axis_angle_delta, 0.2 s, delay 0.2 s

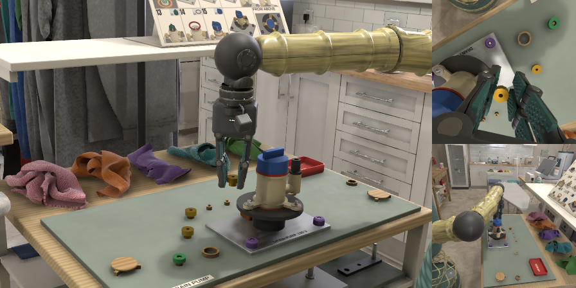R 638 -139 144, 0 0 -100, 82 58 0, 22. Camera -42 660 533, 64 -71 -30, -73 -68 3

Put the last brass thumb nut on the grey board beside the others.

position: 7.8 4.9 -3.7; rotation: -0.02 0.01 -1.00 12.4; gripper: 1.7
